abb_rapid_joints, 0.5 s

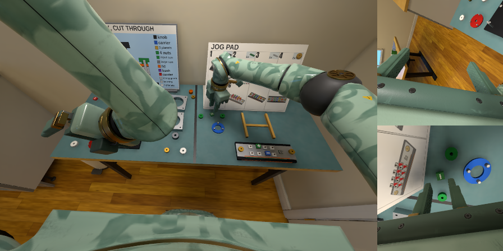R joints 90 12 -100 58 -117 89 86, 596 -94 832, 0 1 -100, -91 -42 0, 31. L joints 152 -1 -134 138 156 -105 139, 291 242 1047, 3 85 -53, 20 -52 -83, 110. Torso joints 289. Base. Camera 157 3 1312, 56 3 -83, 5 -100 0
T_ROB_R: MoveAbsJ [90.4,12.3,-100.1,58.1,-116.7,89.0,85.7], vmax, fine, tool0;
T_ROB_R: g_MoveTo 30.8;
T_ROB_L: MoveAbsJ [151.9,-0.6,-134.2,137.8,156.3,-105.0,139.4], vmax, fine, tool0;
T_ROB_L: g_MoveTo 110.0;
Set_torso [288.9];
Set_base [0.0,0.0,0.0];

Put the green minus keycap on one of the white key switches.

T_ROB_R: MoveAbsJ [85.5,10.3,-100.2,53.1,-117.7,84.0,86.0], vmax, fine, tool0;
